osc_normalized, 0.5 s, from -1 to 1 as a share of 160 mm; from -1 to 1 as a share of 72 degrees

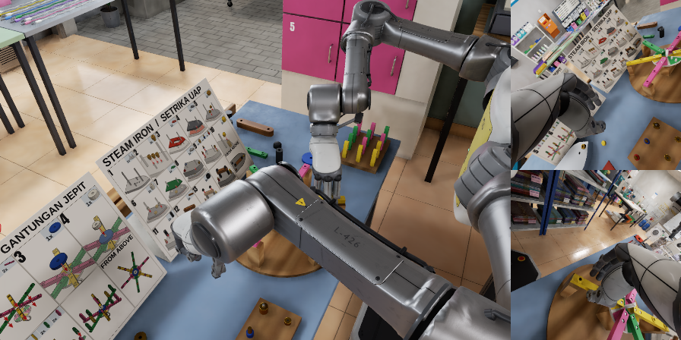R 402 153 106, -2 3 -100, -44 90 4, 28, tips 15 28 134, 26 73 136, 7 73 135, -11 44 71. L 484 533 244, 0 0 -100, -92 40 0, 32, tips 15 -27 134, 25 -75 135, 7 -75 135, -11 -44 71. Base. Camera 205 849 804, 38 -65 -66, -87 -48 -2

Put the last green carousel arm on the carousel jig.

[0.181, -0.113, 0.276, 0.000, 0.000, -0.014, 0.45, 0.000, 0.000, 0.000, 0.000, 0.000, 0.000, 0.000, 0.000, 0.000, 0.000, 0.000, 0.000, 0.000, 0.000, 0.000, 0.000, 0.000, 0.000, 0.38, 0.000, 0.000, 0.000, 0.000, 0.000, 0.000, 0.000, 0.000, 0.000, 0.000, 0.000, 0.000, 0.000, 0.000, 0.000]
